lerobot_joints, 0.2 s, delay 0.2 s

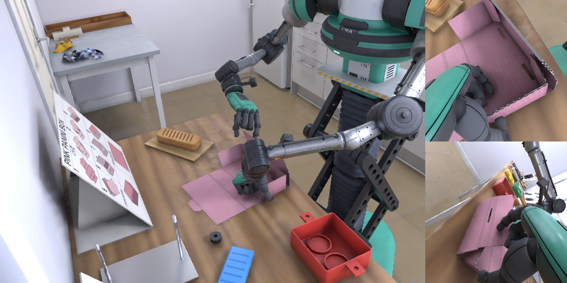R joints 3 40 -17 115 81 -61 -78, 393 -108 81, 35 27 -90, -6 96 27, 48, tips 15 4 123, 15 90 124, 6 43 74, -10 40 66, -21 39 59. L joints 48 12 -46 55 67 -87 -63, 474 67 -1, -23 20 -95, 6 98 19, 22, tips 17 -20 106, 18 -70 104, 6 -44 72, -10 -40 64, -21 -39 58. Torso joints 357. Base. Camera 959 660 690, -42 -72 -55, -83 54 -8
{"right_j1.pos": 2.5, "right_j2.pos": 39.8, "right_j3.pos": -16.7, "right_j4.pos": 114.6, "right_j5.pos": 81.1, "right_j6.pos": -60.6, "right_j7.pos": -78.0, "right_grip.pos": 50, "right_thumb_x.pos": 15.0, "right_thumb_y.pos": 3.9, "right_thumb_z.pos": 123.1, "right_index_x.pos": 14.9, "right_index_y.pos": 90.0, "right_index_z.pos": 123.6, "right_middle_x.pos": 6.3, "right_middle_y.pos": 43.5, "right_middle_z.pos": 74.2, "right_ring_x.pos": -9.9, "right_ring_y.pos": 40.2, "right_ring_z.pos": 65.8, "right_little_x.pos": -21.4, "right_little_y.pos": 39.0, "right_little_z.pos": 59.4, "left_j1.pos": 47.9, "left_j2.pos": 12.2, "left_j3.pos": -46.0, "left_j4.pos": 55.0, "left_j5.pos": 67.3, "left_j6.pos": -86.7, "left_j7.pos": -62.5, "left_grip.pos": 23, "left_thumb_x.pos": 17.1, "left_thumb_y.pos": -19.8, "left_thumb_z.pos": 106.2, "left_index_x.pos": 17.9, "left_index_y.pos": -69.5, "left_index_z.pos": 103.9, "left_middle_x.pos": 6.2, "left_middle_y.pos": -43.6, "left_middle_z.pos": 72.0, "left_ring_x.pos": -10.0, "left_ring_y.pos": -40.1, "left_ring_z.pos": 64.2, "left_little_x.pos": -21.3, "left_little_y.pos": -39.1, "left_little_z.pos": 57.9, "t1.pos": 357.4, "forward.pos": 0.0, "left.pos": 0.0, "turn_left.pos": 0.0}

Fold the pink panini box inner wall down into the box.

{"right_j1.pos": 14.1, "right_j2.pos": 32.4, "right_j3.pos": -21.2, "right_j4.pos": 95.4, "right_j5.pos": 90.7, "right_j6.pos": -67.8, "right_j7.pos": -80.7, "right_grip.pos": 49, "right_thumb_x.pos": 15.0, "right_thumb_y.pos": 4.5, "right_thumb_z.pos": 123.0, "right_index_x.pos": 15.2, "right_index_y.pos": 89.4, "right_index_z.pos": 123.6, "right_middle_x.pos": 6.3, "right_middle_y.pos": 43.4, "right_middle_z.pos": 74.3, "right_ring_x.pos": -9.9, "right_ring_y.pos": 40.2, "right_ring_z.pos": 65.2, "right_little_x.pos": -21.2, "right_little_y.pos": 39.0, "right_little_z.pos": 59.4, "left_j1.pos": 48.1, "left_j2.pos": 11.3, "left_j3.pos": -47.0, "left_j4.pos": 53.0, "left_j5.pos": 66.1, "left_j6.pos": -86.2, "left_j7.pos": -62.3, "left_grip.pos": 1, "left_thumb_x.pos": 17.2, "left_thumb_y.pos": -29.1, "left_thumb_z.pos": 104.5, "left_index_x.pos": 17.6, "left_index_y.pos": -65.9, "left_index_z.pos": 105.5, "left_middle_x.pos": 6.2, "left_middle_y.pos": -43.6, "left_middle_z.pos": 68.1, "left_ring_x.pos": -9.9, "left_ring_y.pos": -40.0, "left_ring_z.pos": 59.9, "left_little_x.pos": -20.6, "left_little_y.pos": -39.8, "left_little_z.pos": 54.1, "t1.pos": 357.0, "forward.pos": -0.1, "left.pos": 0.0, "turn_left.pos": 0.0}
